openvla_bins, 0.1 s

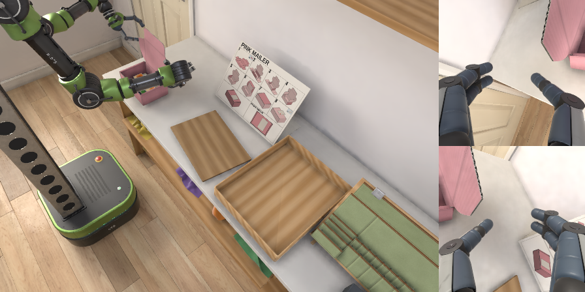R -162 -338 1392, 19 -39 90, 78 -50 -38, 59, tips 0 -39 145, 12 38 146, -12 38 147. L -420 -596 1576, 86 30 42, -37 93 8, 60, tips 0 39 145, 12 -38 147, -12 -38 147. Base. Camera 1089, 4 -60 -80

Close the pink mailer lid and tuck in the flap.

128 127 128 128 128 128 121 128 128 128 128 128 128 128 128 128 129 129 127 128 128 128 121 128 128 128 128 128 128 128 128 128 128 128 128
